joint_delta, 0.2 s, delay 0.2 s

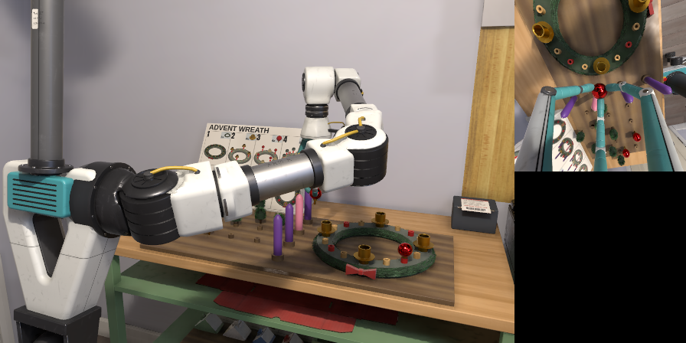R joints 115 56 -86 79 -85 107 69, 603 -339 1007, 2 0 -100, -70 71 -2, 25, tips 0 -20 198, 15 9 199, -16 10 199. Torso joints 231. Base. Camera -540 -656 1371, 89 38 -25, 39 -92 -1

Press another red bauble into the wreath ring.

R496519477318441477283485t500517495i477487490m522485490 B500500500
